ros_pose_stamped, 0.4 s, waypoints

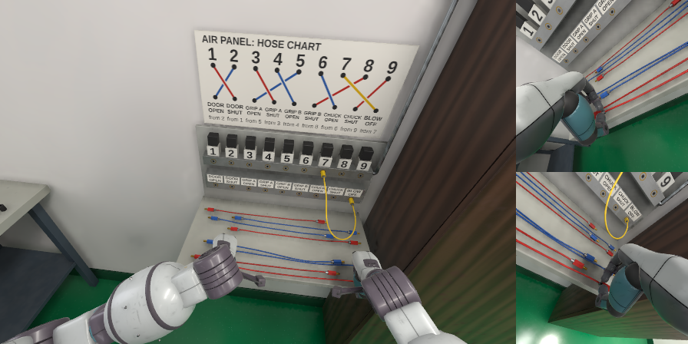R 737 -228 18, 12 -15 -98, 96 27 7, 0, tips 24 44 133, 27 73 135, 9 54 87. L 579 154 21, -2 18 -98, -87 -49 -7, 0, tips 24 -44 133, 27 -71 136, 9 -56 79. Base. Camera 276 -102 708, 70 35 -63, 48 -88 4
right_pose: {position: {x: 0.7368, y: -0.2279, z: 0.0180}, orientation: {x: 0.602, y: 0.793, z: -0.023, w: 0.091}}
right_gripper: {position: 0.0000}
right_thumb: {thumb_x: 0.0244, thumb_y: 0.0444, thumb_z: 0.1328}
right_index: {index_x: 0.0271, index_y: 0.0727, index_z: 0.1346}
right_middle: {middle_x: 0.0089, middle_y: 0.0542, middle_z: 0.0869}
left_pose: {position: {x: 0.5788, y: 0.1535, z: 0.0212}, orientation: {x: -0.860, y: 0.501, z: 0.052, w: 0.074}}
left_gripper: {position: 0.0000}
left_thumb: {thumb_x: 0.0245, thumb_y: -0.0442, thumb_z: 0.1331}
left_index: {index_x: 0.0273, index_y: -0.0715, index_z: 0.1355}
left_middle: {middle_x: 0.0087, middle_y: -0.0559, middle_z: 0.0794}
base: {forward: 0.0000, left: 0.0000, turn_left: 0.000}

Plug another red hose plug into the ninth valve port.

right_pose: {position: {x: 0.7370, y: -0.2287, z: 0.0192}, orientation: {x: 0.602, y: 0.793, z: -0.024, w: 0.091}}
right_gripper: {position: 0.0003}
right_thumb: {thumb_x: 0.0246, thumb_y: 0.0466, thumb_z: 0.1319}
right_index: {index_x: 0.0273, index_y: 0.0698, index_z: 0.1335}
right_middle: {middle_x: 0.0089, middle_y: 0.0543, middle_z: 0.0814}
left_pose: {position: {x: 0.5787, y: 0.1534, z: 0.0209}, orientation: {x: -0.860, y: 0.502, z: 0.053, w: 0.074}}
left_gripper: {position: 0.0005}
left_thumb: {thumb_x: 0.0251, thumb_y: -0.0481, thumb_z: 0.1317}
left_index: {index_x: 0.0271, index_y: -0.0676, index_z: 0.1334}
left_middle: {middle_x: 0.0087, middle_y: -0.0559, middle_z: 0.0793}
base: {forward: -0.0001, left: 0.0000, turn_left: 0.000}
